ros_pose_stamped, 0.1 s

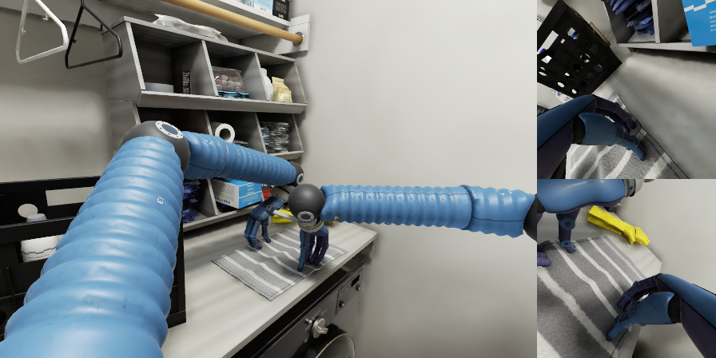R 719 64 18, 2 9 -100, 83 -56 -3, 37, tips 15 14 144, 23 66 142, 6 66 141, -11 66 137. L 836 192 19, 2 -3 -100, 61 -79 4, 34, tips 15 -16 144, 23 -66 142, 6 -66 142, -10 -66 137. Camera 26 175 432, 97 1 -24, 2 -100 5
right_pose: {position: {x: 0.7194, y: 0.0636, z: 0.0180}, orientation: {x: -0.884, y: -0.466, z: -0.031, w: 0.033}}
right_gripper: {position: 0.0369}
right_thumb: {thumb_x: 0.0151, thumb_y: 0.0142, thumb_z: 0.1443}
right_index: {index_x: 0.0232, index_y: 0.0658, index_z: 0.1420}
right_middle: {middle_x: 0.0062, middle_y: 0.0664, middle_z: 0.1414}
right_ring: {ring_x: -0.0106, ring_y: 0.0664, ring_z: 0.1371}
left_pose: {position: {x: 0.8361, y: 0.1916, z: 0.0187}, orientation: {x: 0.946, y: 0.324, z: 0.006, w: 0.017}}
left_gripper: {position: 0.0343}
left_thumb: {thumb_x: 0.0148, thumb_y: -0.0164, thumb_z: 0.1443}
left_index: {index_x: 0.0229, index_y: -0.0656, index_z: 0.1424}
left_middle: {middle_x: 0.0058, middle_y: -0.0657, middle_z: 0.1419}
left_ring: {ring_x: -0.0102, ring_y: -0.0660, ring_z: 0.1374}

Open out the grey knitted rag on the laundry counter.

right_pose: {position: {x: 0.7199, y: 0.0629, z: 0.0143}, orientation: {x: -0.884, y: -0.466, z: -0.031, w: 0.031}}
right_gripper: {position: 0.0284}
right_thumb: {thumb_x: 0.0146, thumb_y: 0.0168, thumb_z: 0.1443}
right_index: {index_x: 0.0233, index_y: 0.0607, index_z: 0.1420}
right_middle: {middle_x: 0.0062, middle_y: 0.0623, middle_z: 0.1419}
right_ring: {ring_x: -0.0106, ring_y: 0.0619, ring_z: 0.1372}
left_pose: {position: {x: 0.8366, y: 0.1914, z: 0.0167}, orientation: {x: 0.946, y: 0.323, z: 0.005, w: 0.017}}
left_gripper: {position: 0.0249}
left_thumb: {thumb_x: 0.0148, thumb_y: -0.0214, thumb_z: 0.1444}
left_index: {index_x: 0.0229, index_y: -0.0606, index_z: 0.1424}
left_middle: {middle_x: 0.0058, middle_y: -0.0606, middle_z: 0.1419}
left_ring: {ring_x: -0.0102, ring_y: -0.0609, ring_z: 0.1374}
